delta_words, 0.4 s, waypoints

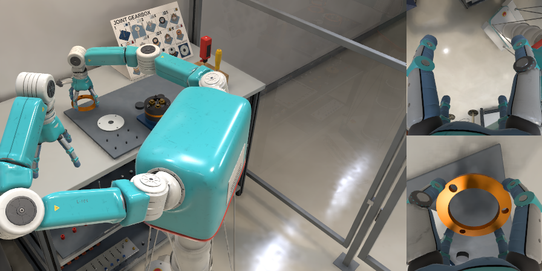R -449 1023 1420, 0 100 0, 35 0 94, 107, tips 0 -60 124, 59 0 125, 0 60 125, -61 0 124. L -352 742 777, 0 100 0, 33 0 94, 126, tips 0 73 123, 73 0 123, 0 -73 123, -73 0 123. Base. Camera 1947, 4 64 77, 100 -6 0

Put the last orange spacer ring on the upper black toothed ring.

R right 20 up 70 tipaway 0 close 15t500508501i486500501m500487501r514500501 L right 0 tipaway 0 B500500500
